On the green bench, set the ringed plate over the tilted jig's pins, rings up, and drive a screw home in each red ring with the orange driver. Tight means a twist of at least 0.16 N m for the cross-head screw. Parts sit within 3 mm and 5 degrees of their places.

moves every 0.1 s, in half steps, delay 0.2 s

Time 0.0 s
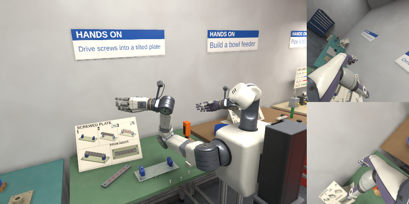C515 R569587544401513505508526596096t515488623i521606624m504606625r487607622l472604602e669629547 L459551472443501582582506557096t515512623i521394624m504394625r487393622l472396602e509621493

hold
R500498500 L500498500
R500492500e500492500 L500492500e500492500
R500484500e500484500 L500486500e500486500
R500476500e502476500 L500478500e500478500
R500470500e502470500 L500470500e500470500
R500462500e500462500 L500462500e500460500
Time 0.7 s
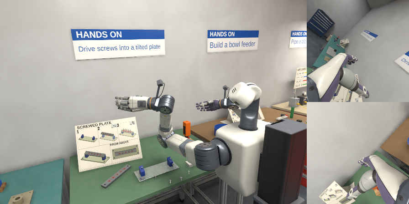C515 R569585544401513505508526596096t515488623i521606624m504606625r487607622l472604602e669627547 L459549473443501582582506557096t515512623i521394624m504394625r487393622l472396602e509620493

R500456500e498456500 L500454500e500454500
R500448500e498450502 L500448500e498446500
R500448500e496450502 L500448498e498446500
R500450500e496452502 L500450500e498448500
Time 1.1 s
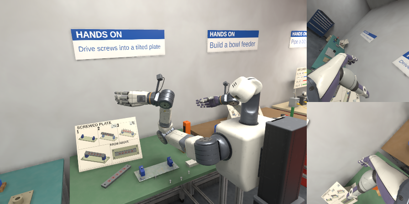C515 R569578544401513505508526596096t515488623i521606624m504606625r487607622l472604602e669620547 L459542473443501582582506557096t515512623i521394624m504394625r487393622l472396602e509612493

R500456500e500458500 L500456500e500456500
R500456500e500456500 L500456500e500456500
R500456500e500456500 L500456500e500456500
R500458500e500458500 L500458500e500458500
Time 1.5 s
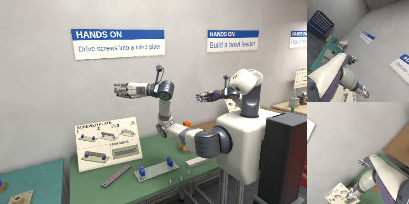C515 R569568544401513505508526596096t515488623i521606624m504606625r487607622l472604602e668610547 L459532472443501582582506557096t515512623i521394624m504394625r487393622l472396602e508602493

R500460500e502460500 L500460500e500460500
R500460500e500460500 L500460500e500460500
R500460500e500460500 L500460500e500460500
R500458500e500458500 L500458500e500458500
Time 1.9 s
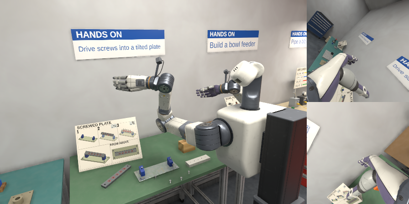C515 R569560544401513505508526596096t515488623i521606624m504606625r487607622l472604602e668602547 L459523472443501582582506557096t515512623i521394624m504394625r487393622l472396602e508594493

R500458500e500458500 L500458500e500460500
R500458500e500458500 L500458500e500458500
R500458500e500458500 L500458500e500458500
R500456500e500458500 L500458500e500458500
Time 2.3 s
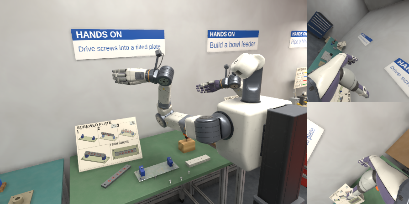C515 R569551544401513505508526596096t515488623i521606624m504606625r487607622l472604602e668593547 L459515472443501582582506557096t515512623i521394624m504394625r487393622l472396602e508586493

R500456500e500456500 L500456500e500458500
R500458500e500458500 L500458500e500458500
R500462500e502462500 L500462500e502462500
R500460500e502460500 L500460500e502460500
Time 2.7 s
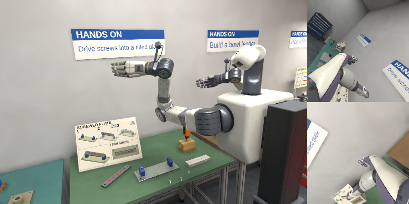C515 R569543544401513505508526596096t515488623i521606624m504606625r487607622l472604602e668585547 L459507472443501582582506557096t515512623i521394624m504394625r487393622l472396602e508577493

R500456500e500456500 L500456500e500456500
R500456500e500456500 L500454500e500456500
R500454500e500454500 L500454500e500454500
R500456500e500456500 L500456500e500456500
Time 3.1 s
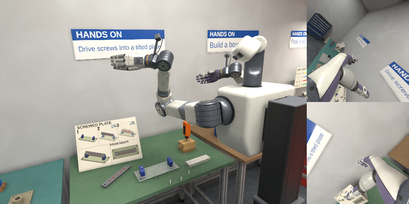C515 R569535544401513505508526596096t515488623i521606624m504606625r487607622l472604602e668577547 L459499472443501582582506557096t515512623i521394624m504394625r487393622l472396602e508569493

R500458500e500458500 L500458500e500458500
R500458500e500458500 L500458500e500458500
R500454500e500456500 L500456500e500456500
R500452500e500452500 L500452500e500452500
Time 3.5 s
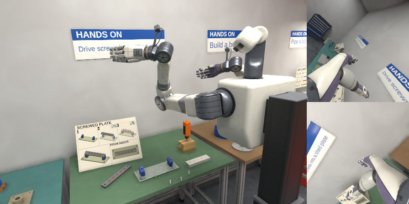C515 R569526544401513505508526596096t515488623i521606624m504606625r487607622l472604602e668568547 L459490472443501582582506557096t515512623i521394624m504394625r487393622l472396602e508560493

R500454500e502454500 L500454500e500454500
R500456500e500454500 L500454500e500454500
R500460500e500458500 L500460500e500460500
R500460500e500460500 L500460500e500460500
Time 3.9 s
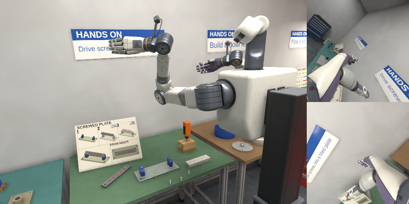C515 R569517544401513505508526596096t515488623i521606624m504606625r487607622l472604602e668559547 L459481472443501582582506557096t515512623i521394624m504394625r487393622l472396602e508551493

R500460500e500460500 L500460500e500460500
R500458500e500460500 L500458500e500458500
R500460500e500460500 L500460500e500460500
R500462500e502462500 L500462500e502464500
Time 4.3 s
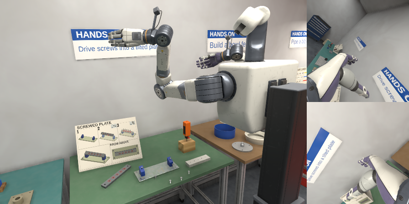C515 R569509544401513505508526596096t515488623i521606624m504606625r487607622l472604602e668551547 L459473472443501582582506557096t515512623i521394624m504394625r487393622l472396602e508543493

R500468500e504464498 L500468500e502468500
R500476500e506472495 L500476500e504476500
R500486500 L500486500
R500492500 L500492500
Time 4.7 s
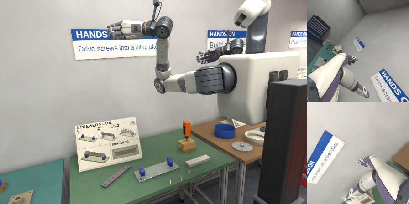C515 R569501544401513505508526596096t515488623i521606624m504606625r487607622l472604602e668543547 L459465472443501582582506557096t515512623i521394624m504394625r487393622l472396602e509536493

hold
hold
hold
hold
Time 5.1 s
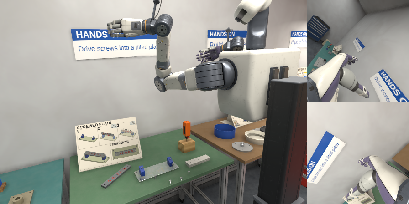C515 R569500544401513505508526596096t515488623i521606624m504606625r487607622l472604602e669541547 L459463472443501582582506557096t515512623i521394624m504394625r487393622l472396602e509534493

hold
B500506500
B500517500
B500531500
B501543500
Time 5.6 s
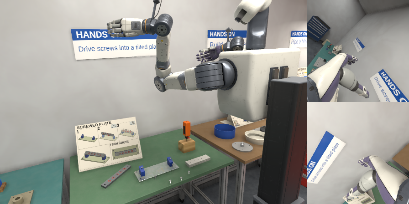C515 R569499544401513505508526596096t515488623i521606624m504606625r487607622l472604602e668541547 L459463472443501582582506557096t515512623i521394624m504394625r487393622l472396602e508534493

B501553500
B500559500
B501562500
B501562500
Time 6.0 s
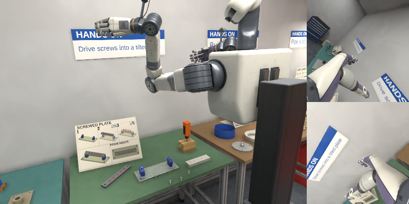C515 R554500537401513505508526596096t515488623i521606624m504606625r487607622l472604602e653541539 L443463465443501582582506557096t515512623i521394624m504394625r487393622l472396602e493534485

B500559500
B501552500
B501544500
B500533500
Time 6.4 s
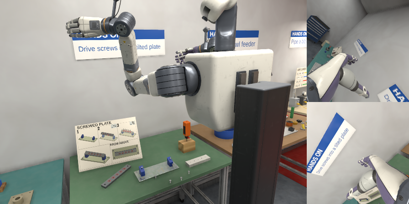C515 R529499525401513505508526596096t515488623i521606624m504606625r487607622l472604602e628541528 L418463453443501582582506557096t515512623i521394624m504394625r487393622l472396602e469534474

B500521500
hold
hold
hold
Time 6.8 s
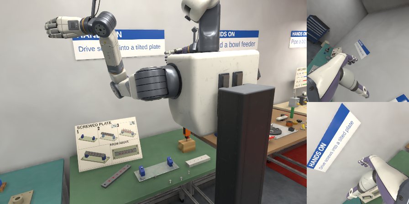C515 R513499518401514505508526596096t515488623i521606624m504606625r487607622l472604602e614541522 L403464446443501582582506557096t515512623i521394624m504394625r487393622l472396602e455534468

hold
R496500498
hold
hold
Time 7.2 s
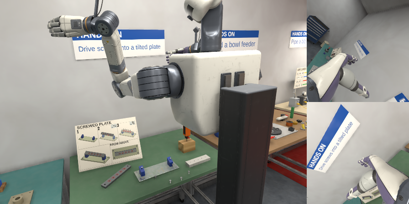C515 R517499519401513505508526596096t515488623i521606624m504606625r487607622l472604602e615541522 L406463448443501582582507557096t515512623i521394624m504394625r487393622l472396602e455534468

hold
hold
hold
hold
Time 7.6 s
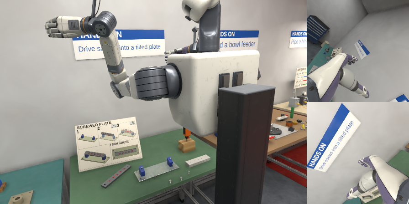C515 R515499518401513505508526596096t515488623i521606624m504606625r487607622l472604602e614541522 L404463447443501582582506557096t515512623i521394624m504394625r487393622l472396602e455534468

hold
R494504497498498500500
R489512493492494501500
R481526486484488503500
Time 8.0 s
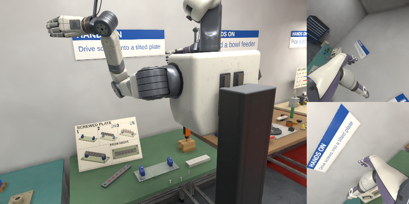C515 R515499519401513505508526596096t515488623i521606624m504606625r487607622l472604602e615541522 L405463447443501582582506557096t515512623i521394624m504394625r487393622l472396602e455534468

R472538476474480506500e499526492
R463550465464474507500e503534490
R458556455455470510500e501542486
R455562444445466513500e498556480
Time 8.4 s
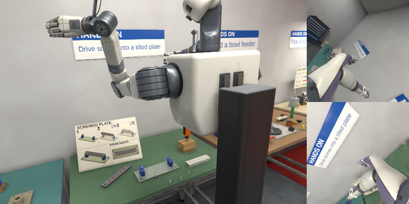C515 R512504515401511496500535594096t515488623i521606624m504606625r487607622l472604602e614545521 L405463447443501582582506557096t515512623i521394624m504394625r487393622l472396602e455534468

R456564434433464516500e500564474
R462560427423464519500e503568468
R467552425412464522500e505574459
R474542426398466525500e508578451
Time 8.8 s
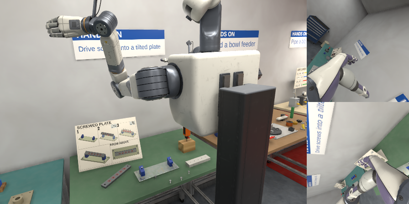C515 R503515504404497473477565572096t515488623i521606624m504606625r487607622l472604602e613555517 L404463447443501582582506557096t515512623i521394624m504394625r487393622l472396602e455534468

R481530437388470526500e509580443
R488524453378476527500e512580435
R494520474368480525500e516580426
R498524500360486524500e519576416
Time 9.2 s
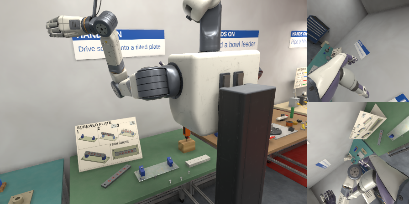C515 R498522489415460467454588510096t515488623i521606624m504606625r487607622l472604602e614570508 L405463447443501582582506557096t515512623i521394624m504394625r487393622l472396602e455534468

R502534526355494523500e520572410
R506554548351502521500e524566402
R509582563349508517500e525560395
R512612571351514513500e527550391
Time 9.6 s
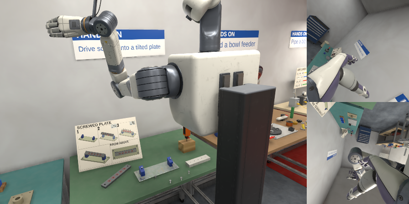C515 R497526490426434512444551435096t515488623i521606624m504606625r487607622l472604602e618584492 L404463447443501582582506557096t515512623i521394624m504394625r487393622l472396602e455534468

R518646567352520509500
R524672550358524506500e529532389
R533692529364528502500e527526389
R540702503371530497500
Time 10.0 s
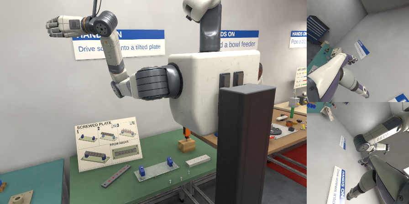C515 R500548505435473571436468430096t515488623i521606624m504606625r487607622l472604602e623594472 L405463447443501582582506557096t515512623i521394624m504394625r487393622l472396602e455534468

R548702476381532492500
R552692451391532489500
R554678433400530487500e523494422
R553656421412526485500e523490436
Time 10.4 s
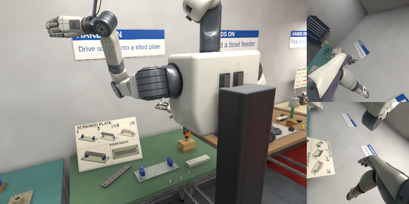C515 R508589508450543575428431492096t515488623i521606624m504606625r487607622l472604602e628598451 L405463447443501582582506557096t515512623i521394624m504394625r487393622l472396602e455534468

R549630417426524484500e517490444
R543604420439520485500e512490451
R536580429451516488500e509490461
R529556445463512489500
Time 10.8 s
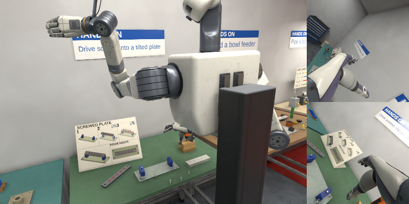C515 R519623492468585543426450544096t515488623i521606624m504606625r487607622l472604602e632597437 L405463447443501582582506557096t515512623i521394624m504394625r487393622l472396602e455534468

R519534464477508492500
R509514483490504497500
R502504496
hold
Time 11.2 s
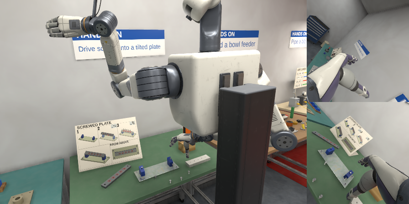C515 R526635479477595521428469562096t515488623i521606624m504606625r487607622l472604602e634595430 L405463447443501582582506557096t515512623i521394624m504394625r487393622l472396602e455534468

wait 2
R500500500
Lr500504501
Li501500500m501500500r500524499l501512505
Li502500500m502500500r501558481l505543504
Li502500500r502559455l507563480
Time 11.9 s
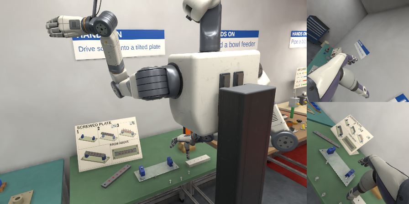C515 R526636479477595520428470563096t515488623i521606624m504606625r487607622l472604602e634595430 L405463447443501582582506557096t515512623i521394624m504394625r487394622l472396602e455534468

Lr502538451l505550456
Lr501511468l503522458
Lr501501489
hold
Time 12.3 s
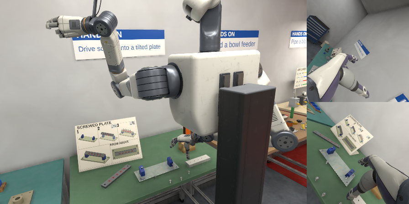C515 R526636479478595520428470563096t515488623i521606624m504606625r487607622l472604602e634595430 L405463447443501582582506557096t515512623i523394624m506394625r489459581l478460585e455534468

Lr501500498l501500498
Rr500497501 Lr500500498l501500498
Ri501500500m501500500r500476499l501488505 Lr500500498l500500498
Ri502500500m502500500r501442481l505457504 Lr500500498
Ri502500500r502440455l507437480 Lr500500498
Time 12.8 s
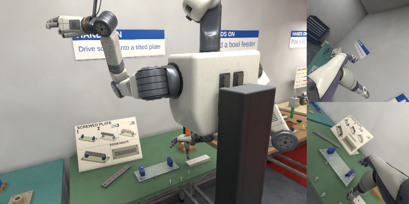C515 R526636479478595520428470563096t515488623i521606624m504606625r487606622l472604602e634595430 L404463447443501582582506557096t515512623i523394624m506394625r490461569l479462562e455534468

Rr502462451l505450456 Ll500499499
Rl503478458
Rr501499489 Lr500499499
Rr501500497
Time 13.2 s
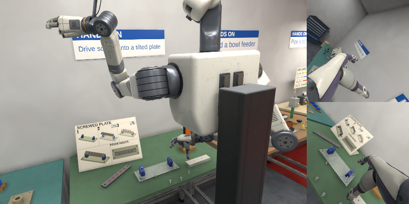C515 R526636479478595520428470563096t515488623i523606624m506606625r489540582l478540585e634595430 L405463447443501582582506557096t515512623i523394624m506394625r490461567l479462561e455534468

R498500498t500508501i501489501m500492500r500501495l500501496 L500504502t500492501i500511501m500508500
R490498495498500498500t500512501i501485501m500488500 L500512504t500488501i500515501m500512500
R475498492495498494500t500513501i500487500m500488500 L499526508496502500500t500487501i501513500m500512500
R451502488493496493500t500512500i500489500m500488500r500500499 L495542516490506499500t500488500i501511500m500512500
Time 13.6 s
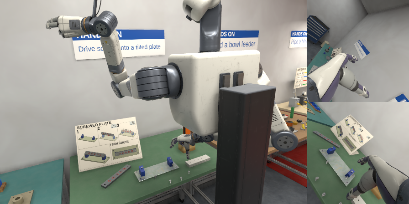C515 R526636479477595520428470563096t515490624i523603625m506605625r490540569l479538562e634595430 L405463447443501582582506557096t515510624i523397625m506395625r490460566l479461560e455534468

R430512484493496489500t500513500i500488500m500488500 L492556525484510499500t500487500i500505500m500512500
R412526479491494487500t500513500i500487500m500488500 L487568531476512498500t500494500i500506500m500511500
R402538478489494487500t500512500i500488500m500488500 L483578534470516499500t500495500i500505500m500505500
R398550479487494487500t500511500i500488500m501488500 L481588538468518499500i500502500m501500500
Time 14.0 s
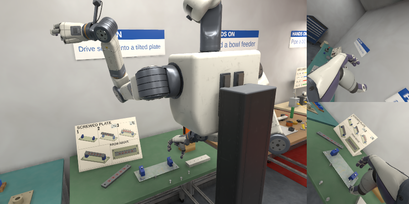C515 R518637476482597516426476563065t515506624i524585625m506588625r490540566l478539560e625599431 L404471450446506584584509553066t515494624i524414625m506412625r490460566l479461560e457541467

R406554482489494487500t500509500i500488500m501488500e395518519 L481592538468518499500t500487499i499505500m500504499r500500498l500500498e507576469
R418556485491494489500t500509500i500495500m500488500e409512520 L483600540468516499500t500499500i500501500m500501500r499500500l500500499e496594448
R437550489491496491500t500509500i500496500m500495500e429506516 L485604537470516499500t500501500m500501500e481610421
R457540492493498493500t500503500m500496500e451502510 L489608535474514498500r500500501l500500501e477620396
